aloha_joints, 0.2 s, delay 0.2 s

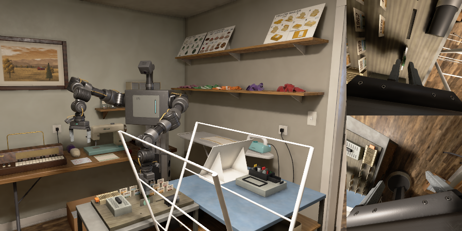R joints 113 27 -118 88 -73 21 150, 579 -255 1142, 0 0 -100, 0 -100 0, 110. L joints 78 8 -111 40 -66 9 85, 645 209 895, 0 0 -100, 65 76 0, 21. Torso joints 869. Base. Camera 1854 716 1502, -95 -28 -14, -28 96 0
[1.369, 0.146, -1.943, 0.703, -1.154, 0.163, 1.492, 0.19, 1.966, 0.469, -2.062, 1.544, -1.276, 0.359, 2.613, 1.00, 0.869, 0.000, 0.000, 0.000]

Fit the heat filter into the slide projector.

[1.320, 0.100, -1.976, 0.589, -1.115, 0.200, 1.449, 0.19, 1.966, 0.469, -2.062, 1.544, -1.275, 0.359, 2.613, 1.00, 0.869, 0.000, 0.000, 0.000]
